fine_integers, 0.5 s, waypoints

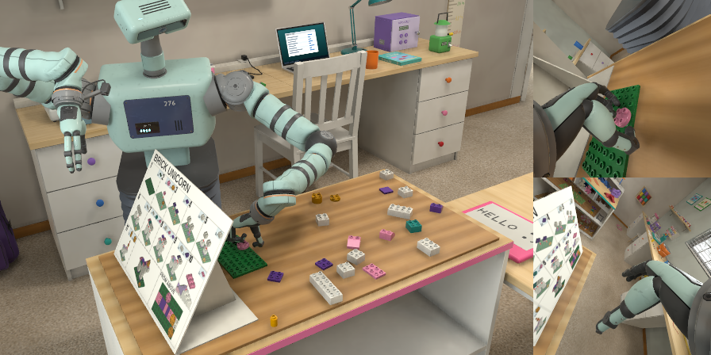R 516 -152 332, 3 0 -100, 100 0 3, 81, tips 13 -10 103, 18 89 104, 3 89 105. L 462 197 19, -2 -3 -100, 41 91 -4, 29, tips 13 -11 91, 13 -68 91, 5 -37 62. Base. Camera 1622 111 797, -89 12 -45, 15 99 -4
51607,-15240,33212,22114,22037,300,8060,1264,-1027,10333,1783,8898,10428,339,8949,10527,46209,19677,1942,-6607,-30576,538,2882,1304,-1089,9074,1290,-6804,9123,542,-3658,6245,0,0,0

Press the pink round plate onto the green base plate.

51606,-15238,33203,22113,22036,300,8060,1259,-1023,10334,1785,8896,10429,338,8947,10527,46250,19661,4133,-6611,-30580,533,2902,1279,-1065,9091,1302,-6831,9154,541,-3675,6183,4,4,-1
